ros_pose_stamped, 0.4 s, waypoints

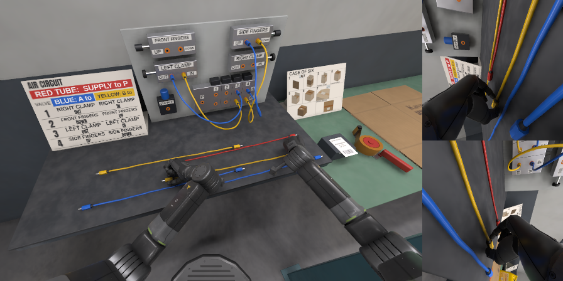R 546 -383 13, 22 -68 -70, 97 25 6, 10, tips 13 29 124, 15 65 126, 6 44 74, -10 40 66, -22 39 60. L 415 161 12, -13 70 -71, -97 -23 -5, 10, tips 13 -29 124, 15 -65 125, 6 -44 75, -10 -40 66, -21 -39 60. Base. Head 0 48. Camera 70 -2 620, 67 0 -74, 0 -100 0
right_pose: {position: {x: 0.5462, y: -0.3833, z: 0.0125}, orientation: {x: 0.572, y: 0.723, z: -0.216, w: 0.322}}
right_gripper: {position: 0.0104}
right_thumb: {thumb_x: 0.0132, thumb_y: 0.0290, thumb_z: 0.1243}
right_index: {index_x: 0.0155, index_y: 0.0648, index_z: 0.1256}
right_middle: {middle_x: 0.0064, middle_y: 0.0439, middle_z: 0.0745}
right_ring: {ring_x: -0.0097, ring_y: 0.0403, ring_z: 0.0659}
right_little: {little_x: -0.0215, little_y: 0.0391, little_z: 0.0595}
left_pose: {position: {x: 0.4148, y: 0.1609, z: 0.0121}, orientation: {x: -0.731, y: 0.565, z: 0.284, w: 0.256}}
left_gripper: {position: 0.0099}
left_thumb: {thumb_x: 0.0129, thumb_y: -0.0292, thumb_z: 0.1239}
left_index: {index_x: 0.0152, index_y: -0.0648, index_z: 0.1254}
left_middle: {middle_x: 0.0062, middle_y: -0.0435, middle_z: 0.0746}
left_ring: {ring_x: -0.0098, ring_y: -0.0400, ring_z: 0.0662}
left_little: {little_x: -0.0214, little_y: -0.0392, little_z: 0.0598}
base: {forward: 0.0000, left: 0.0000, turn_left: 0.000}
head: {pan: 0.000, tilt: 0.838}

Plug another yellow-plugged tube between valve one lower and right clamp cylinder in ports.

right_pose: {position: {x: 0.5460, y: -0.3837, z: 0.0116}, orientation: {x: 0.578, y: 0.719, z: -0.215, w: 0.320}}
right_gripper: {position: 0.0014}
right_thumb: {thumb_x: 0.0151, thumb_y: 0.0355, thumb_z: 0.1244}
right_index: {index_x: 0.0164, index_y: 0.0565, index_z: 0.1258}
right_middle: {middle_x: 0.0062, middle_y: 0.0431, middle_z: 0.0744}
right_ring: {ring_x: -0.0098, ring_y: 0.0406, ring_z: 0.0665}
right_little: {little_x: -0.0212, little_y: 0.0391, little_z: 0.0599}
left_pose: {position: {x: 0.4143, y: 0.1613, z: 0.0110}, orientation: {x: -0.727, y: 0.569, z: 0.283, w: 0.260}}
left_gripper: {position: 0.0017}
left_thumb: {thumb_x: 0.0148, thumb_y: -0.0350, thumb_z: 0.1242}
left_index: {index_x: 0.0153, index_y: -0.0579, index_z: 0.1255}
left_middle: {middle_x: 0.0057, middle_y: -0.0439, middle_z: 0.0739}
left_ring: {ring_x: -0.0099, ring_y: -0.0402, ring_z: 0.0659}
left_little: {little_x: -0.0218, little_y: -0.0400, little_z: 0.0590}
base: {forward: -0.0001, left: 0.0000, turn_left: 0.000}
